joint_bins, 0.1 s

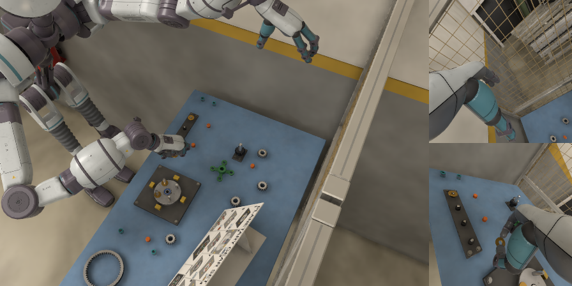R joints 77 40 -68 117 50 -65 26, 637 9 58, 1 2 -100, 70 71 2, 10, tips 24 36 133, 26 77 135, 9 56 79. L joints 127 8 -35 42 22 -100 15, 952 189 668, 7 17 -98, -98 -15 -10, 119, tips 21 14 152, 30 -130 154, 6 -130 154. Torso joints 483. Camera 1253 -597 1458, -31 45 -84, 83 56 -1

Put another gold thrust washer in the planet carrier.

130 132 130 122 138 130 118 0 128 128 128 128 128 128 128 128 128 128 128 128 128 128 128 128 255 128 128 128 128 128 128 128 128 128 128
